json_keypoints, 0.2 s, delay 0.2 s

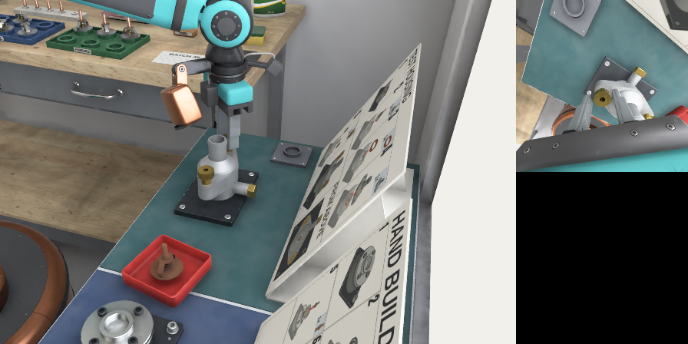R 617 344 96, 0 0 -100, 83 -55 0, 36. Camera 1038 -321 569, -39 72 -57, 87 49 3
{"arm": {"points": [617.4, 344.6, 216.4, 593.9, 359.6, 96.4, 640.3, 328.9, 96.4]}}

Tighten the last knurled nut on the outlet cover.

{"arm": {"points": [618.0, 343.7, 216.9, 592.7, 332.0, 96.9, 642.7, 356.3, 96.9]}}
